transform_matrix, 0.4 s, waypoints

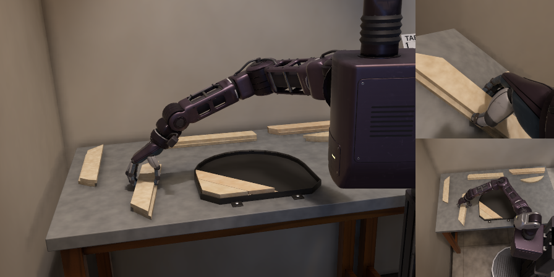R 572 -318 23, -1 5 -100, 99 12 0, 45, tips 13 11 104, 18 68 105, 3 68 105, -10 69 102, -23 72 92. Base. Camera 253 804 527, 12 -94 -32, -99 -11 -5
matrix: -0.124 0.992 -0.007 0.572 0.991 0.124 0.052 -0.318 0.053 -0.001 -0.999 0.023; gripper: 0.045; thumb: 0.013 0.011 0.104; index: 0.018 0.068 0.105; middle: 0.003 0.068 0.105; ring: -0.010 0.069 0.102; little: -0.023 0.072 0.092
base: 0.000 0.000 0.000

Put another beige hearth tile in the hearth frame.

matrix: -0.123 0.992 -0.006 0.572 0.991 0.123 0.052 -0.318 0.053 0.000 -0.999 0.028; gripper: 0.029; thumb: 0.016 0.048 0.092; index: 0.017 0.047 0.101; middle: 0.003 0.055 0.102; ring: -0.010 0.063 0.101; little: -0.023 0.071 0.092
